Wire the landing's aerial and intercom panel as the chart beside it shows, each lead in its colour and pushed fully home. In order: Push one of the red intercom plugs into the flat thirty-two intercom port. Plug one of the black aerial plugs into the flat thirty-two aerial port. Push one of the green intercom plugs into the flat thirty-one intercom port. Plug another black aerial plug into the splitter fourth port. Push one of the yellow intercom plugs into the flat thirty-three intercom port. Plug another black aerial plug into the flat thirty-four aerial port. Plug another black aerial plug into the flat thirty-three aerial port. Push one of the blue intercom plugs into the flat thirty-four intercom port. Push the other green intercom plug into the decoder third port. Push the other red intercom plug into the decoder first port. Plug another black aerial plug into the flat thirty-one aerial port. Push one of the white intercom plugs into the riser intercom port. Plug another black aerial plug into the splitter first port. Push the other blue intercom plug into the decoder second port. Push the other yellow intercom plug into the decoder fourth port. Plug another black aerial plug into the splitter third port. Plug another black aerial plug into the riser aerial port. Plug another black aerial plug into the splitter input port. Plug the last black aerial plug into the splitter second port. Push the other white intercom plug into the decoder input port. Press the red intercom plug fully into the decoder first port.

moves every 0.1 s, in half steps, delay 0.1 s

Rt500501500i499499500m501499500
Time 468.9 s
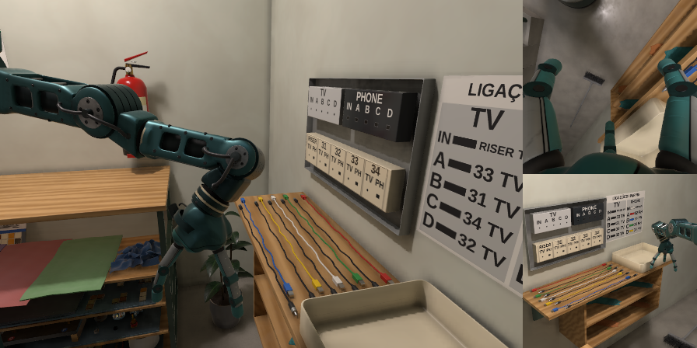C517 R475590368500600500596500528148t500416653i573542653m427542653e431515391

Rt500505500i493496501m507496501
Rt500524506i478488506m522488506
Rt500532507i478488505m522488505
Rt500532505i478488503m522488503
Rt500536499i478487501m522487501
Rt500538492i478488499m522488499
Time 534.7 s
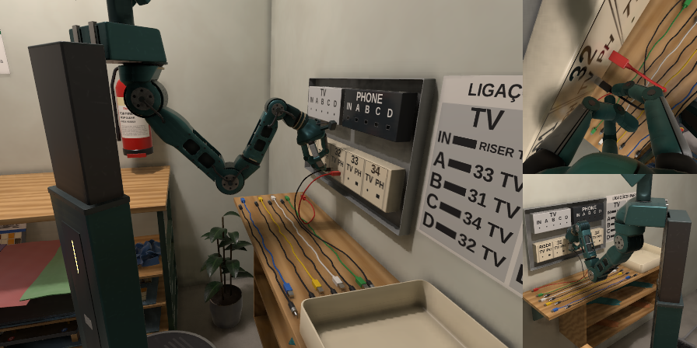C517 R551568488541590489411537472025t500529604i514508648m486508648e475578485

Ri501500503m499501503
Rt500500502i498499503m502499503
Ri498499502
hold
hold
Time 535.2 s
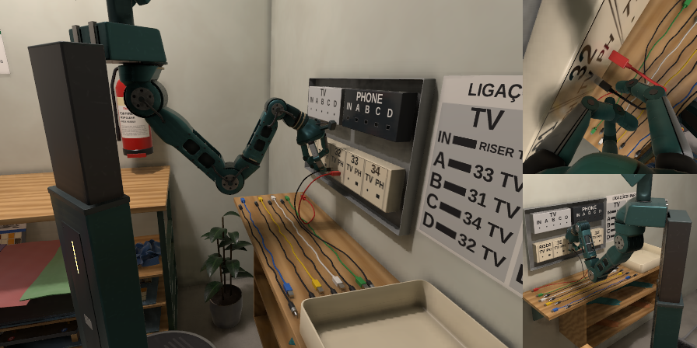C517 R551568488541590489411537472028t500530606i516509652m484509652e475578485

R486480491504496489500
R473458478509492478500
R479450446509488468500i499500500
R496456415507488460500
R512482393508490454500
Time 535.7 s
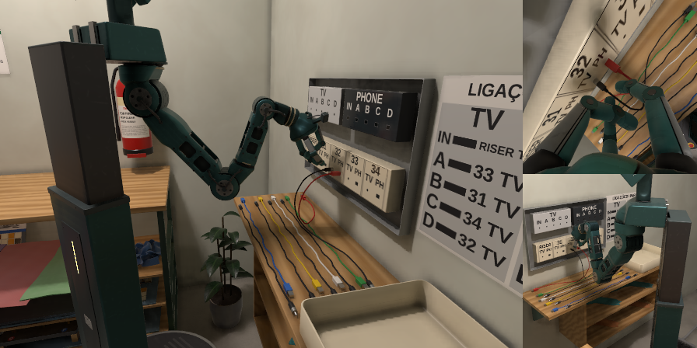C517 R548559478561580498424557469027t500529607i516509652m484509652e471582475

R522512386511490454500
R517546392515496456500
R506570401518506461500
R493586408521518464500
R487588412520530467500
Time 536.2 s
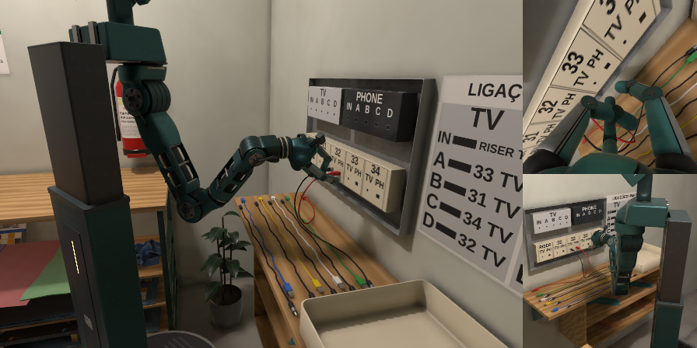C517 R551570451585552505450584479027t500530606i515509652m484509652e445595466

R484586415517542472500
R483580418513548478500
R486566428512546486500
R491552442510544493500
R496542448508542494500
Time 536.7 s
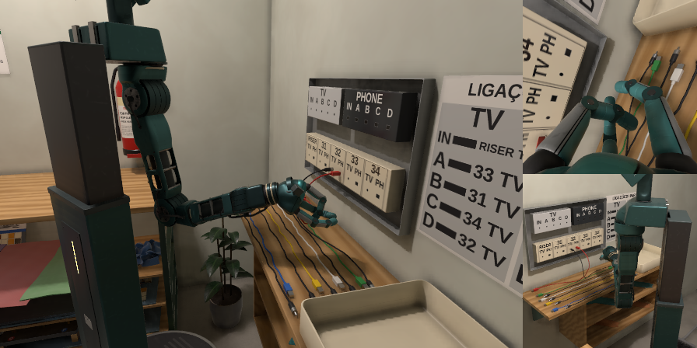C517 R547588430590537476463593507027t500530606i515509652m484509652e431599472

R502548449510546500500
R507556450512552506500
R520562460514556515500
R532564476516552521500
R547562500516546525500
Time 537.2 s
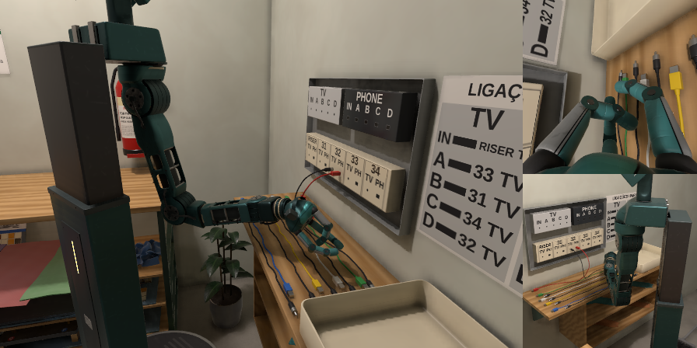C517 R550603418568547444466588533027t500529607i515509652m484509652e441597472

R555556516518538527500
R552540526517528522500
R541524522514518515500
R522508513508508507500
hold
